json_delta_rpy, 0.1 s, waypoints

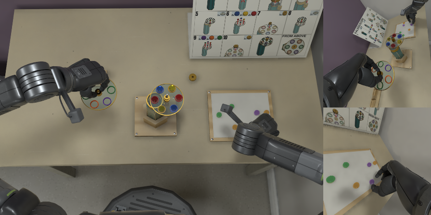R 467 -247 41, -1 -1 -100, 78 -63 0, 14, tips 15 27 124, 15 67 126, 6 44 74, -10 40 66, -21 39 59. L 405 226 247, 0 1 -100, -82 58 1, 4, tips 17 -33 124, 17 -59 125, 6 -45 63, -10 -43 56, -22 -42 51. Base. Camera 139 -16 1091, 30 7 -95, 25 -97 1

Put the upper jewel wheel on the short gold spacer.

{"right": {"position": {"x": -0.7, "y": 0.0, "z": 0.5}, "rotation": {"roll": 0.2, "pitch": -0.4, "yaw": 0.1}, "grip": 0.15, "thumb": {"thumb_x": 0.2, "thumb_y": -0.3, "thumb_z": 0.0}, "index": {"index_x": -0.2, "index_y": -0.2, "index_z": 0.0}, "middle": {"middle_x": -0.4, "middle_y": -0.5, "middle_z": -0.2}, "ring": {"ring_x": -0.1, "ring_y": -0.7, "ring_z": -0.3}, "little": {"little_x": 0.2, "little_y": -0.1, "little_z": 0.0}}, "left": {"position": {"x": 4.6, "y": -19.1, "z": 5.8}, "rotation": {"roll": -0.2, "pitch": 0.0, "yaw": -1.1}, "grip": 0.00, "thumb": {"thumb_x": 1.8, "thumb_y": -15.9, "thumb_z": -5.1}, "index": {"index_x": 2.0, "index_y": 14.8, "index_z": -5.7}, "middle": {"middle_x": 0.0, "middle_y": 0.5, "middle_z": 0.2}, "ring": {"ring_x": -0.3, "ring_y": 0.6, "ring_z": 0.3}, "little": {"little_x": 0.6, "little_y": 0.7, "little_z": 0.8}}, "base": {"forward": 0.4, "left": -0.2, "turn_left": 0.0}}
